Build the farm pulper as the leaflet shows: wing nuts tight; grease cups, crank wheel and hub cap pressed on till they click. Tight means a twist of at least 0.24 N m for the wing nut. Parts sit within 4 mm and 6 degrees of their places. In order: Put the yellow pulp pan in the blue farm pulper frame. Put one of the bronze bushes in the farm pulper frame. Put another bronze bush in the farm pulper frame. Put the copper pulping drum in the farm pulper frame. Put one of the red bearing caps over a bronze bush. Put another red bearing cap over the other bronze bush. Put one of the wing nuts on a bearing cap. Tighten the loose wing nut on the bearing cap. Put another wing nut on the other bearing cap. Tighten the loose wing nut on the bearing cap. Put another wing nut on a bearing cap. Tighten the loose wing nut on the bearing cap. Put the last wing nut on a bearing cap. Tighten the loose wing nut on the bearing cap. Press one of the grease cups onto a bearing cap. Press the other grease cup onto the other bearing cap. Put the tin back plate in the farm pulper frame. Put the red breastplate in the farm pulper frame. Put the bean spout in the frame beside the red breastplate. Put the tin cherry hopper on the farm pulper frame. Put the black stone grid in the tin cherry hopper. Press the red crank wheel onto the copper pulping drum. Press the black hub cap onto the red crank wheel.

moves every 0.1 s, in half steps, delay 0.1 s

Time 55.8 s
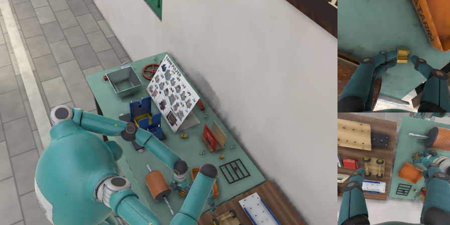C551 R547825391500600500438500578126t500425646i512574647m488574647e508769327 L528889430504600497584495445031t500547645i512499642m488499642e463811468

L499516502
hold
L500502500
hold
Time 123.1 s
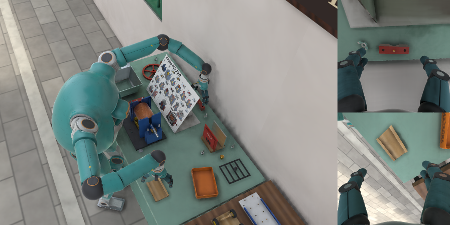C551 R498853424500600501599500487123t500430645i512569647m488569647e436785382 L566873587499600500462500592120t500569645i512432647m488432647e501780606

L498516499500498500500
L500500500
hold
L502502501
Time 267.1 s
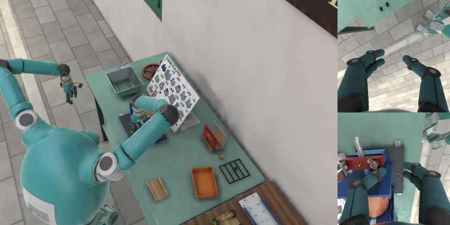C551 R472857509500600500410500456035t500475645i512528647m488528647e509760456 L368854559500600500495500400040t500529645i512472647m488472647e304768530

R532498517t500497501
R534500502t500495501
R531502490t500494501e513496482
R523502478t500493501
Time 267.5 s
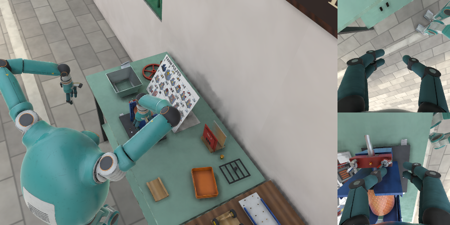C551 R478857511500600500411500455035t500475645i512528647m488528647e511762455 L368854559500600500495500400040t500529645i512472647m488472647e304768530

R514500469
R504498467t500496501
R493500466
R479502473
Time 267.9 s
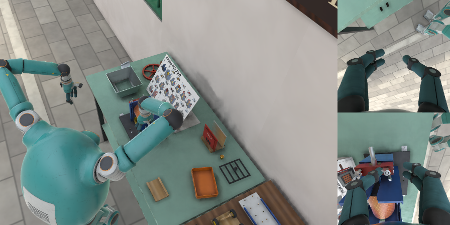C551 R480857505500600500411500455043t500467646i512528647m488528647e513761450 L368854559500600500495500400040t500529645i512472647m488472647e304768530

R468502483t500502499
R464502497t500504499
R467502509t500506499
R472500523t500506499
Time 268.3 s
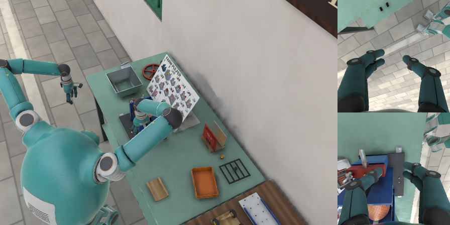C551 R475857502500600499410500456044t500466646i512528647m488528647e512760451 L368854559500600500494500400040t500529645i512472647m488472647e304768530

R477500538t500507499e478500530
R494502539t500505499
R509502533
R523504521t500499500
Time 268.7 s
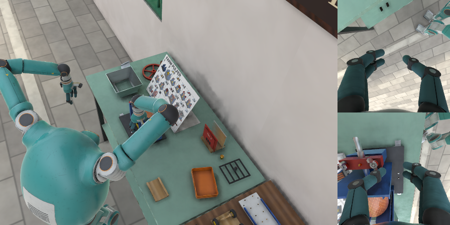C551 R472858509500600500410500455036t500475644i512528647m488528647e509760456 L368854559501600500495500400040t500529645i512472647m488472647e304768530

R532502512t500497501
R532500501t500495501
R531500490t500494502
R525500478t500494501
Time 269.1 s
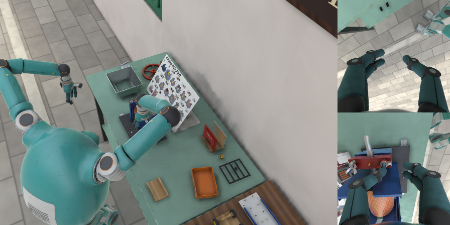C551 R478857511500600500411500455035t500475644i512528647m488528647e510762455 L368854559500600500495500400040t500529645i512472647m488472647e304768530

R518500469t500494501
R505502465
R491504467e501488487
R476504476
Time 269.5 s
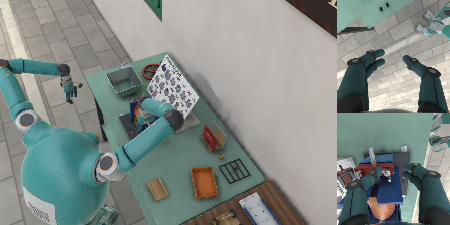C551 R480858505500600500411500455043t500467646i512528647m488528647e514762450 L368854559500600500494500400040t500529645i512472647m488472647e304768530

R468502488t500503500
R466502498t500505500
R467500509t500506500
R472500523t500505499
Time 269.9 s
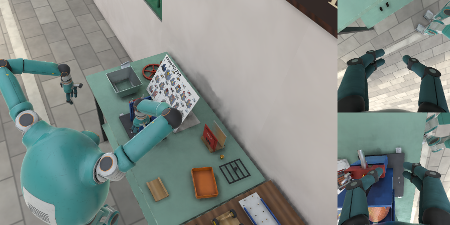C551 R475858502500600499410500456044t500467646i512528647m488528647e512760451 L368854559500600500494500400040t500529645i512472647m488472647e304768530

R480498535t500505499
R493498534t500504499
R506498531
R514500524
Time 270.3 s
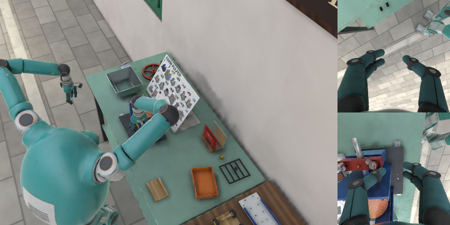C551 R472858508500600500411500455036t500474645i512528647m488528647e509761456 L368854559500600500495500400040t500529645i512472647m488472647e304768530

R519500517t500498501
R521500512t500496501
R519502506t500495501e502496496
R513502501t500494501e501496498
